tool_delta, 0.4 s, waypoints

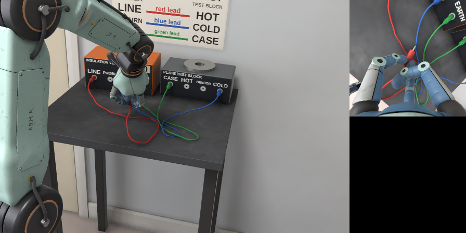R -104 500 1024, -9 86 50, 97 -5 25, 12, tips 0 -10 140, -18 -10 95, -1 11 143. Camera 1366, 3 47 88, 100 -6 0

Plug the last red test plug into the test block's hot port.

R534649531482497539488t500512493i500500501m507479490
